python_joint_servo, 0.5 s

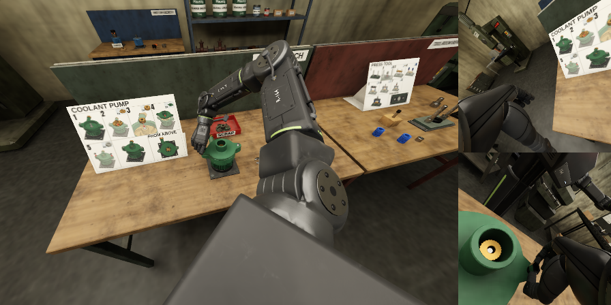R joints -57 121 19 83 -18 68 43, 439 -367 121, 13 14 -98, -43 90 7, 6, tips 15 25 89, 15 51 91, 6 37 59, -9 34 53, -18 33 48. L joints 104 37 -91 105 68 -81 69, 559 102 305, 0 0 -100, -100 0 0, 81, tips 13 10 103, 18 -89 104, 3 -90 105, -11 -90 102, -24 -88 86. Torso joints 749. Base. Head -56 48. Camera 99 -67 598, 38 -56 -74, -83 -56 0
right.servo_j([-0.993, 2.121, 0.328, 1.457, -0.313, 1.190, 0.743])
right.gripper.move(0.006)
right.move_thumb(0.015, 0.025, 0.089)
right.move_index(0.015, 0.051, 0.091)
right.move_middle(0.006, 0.037, 0.059)
right.move_ring(-0.009, 0.034, 0.053)
right.move_little(-0.018, 0.033, 0.048)
left.servo_j([1.817, 0.652, -1.583, 1.829, 1.194, -1.410, 1.209])
left.gripper.move(0.081)
left.move_thumb(0.013, 0.010, 0.103)
left.move_index(0.018, -0.089, 0.104)
left.move_middle(0.003, -0.090, 0.105)
left.move_ring(-0.011, -0.090, 0.102)
left.move_little(-0.024, -0.088, 0.086)
torso.move(0.749)
base.move(0.000, 0.000, 0.000)
head.move(-0.970, 0.830)

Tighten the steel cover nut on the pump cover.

right.servo_j([-0.639, 1.996, 0.003, 1.739, -0.248, 0.672, 1.302])
right.gripper.move(0.000)
right.move_thumb(0.015, 0.032, 0.087)
right.move_index(0.016, 0.042, 0.088)
right.move_middle(0.006, 0.037, 0.055)
right.move_ring(-0.008, 0.034, 0.050)
right.move_little(-0.017, 0.033, 0.045)
head.move(-0.969, 0.830)
